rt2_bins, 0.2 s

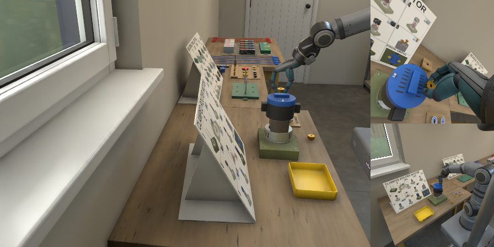R 445 -35 202, -1 0 -100, 93 -38 -1, 17, tips 14 25 104, 17 55 105, 3 54 105. Base. Camera 572 1120 575, 16 -90 -40, -99 -17 -1

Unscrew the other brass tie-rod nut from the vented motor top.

0 127 127 128 128 128 191 249 127 127 128 128 128 128 128 128 128 128 128 128
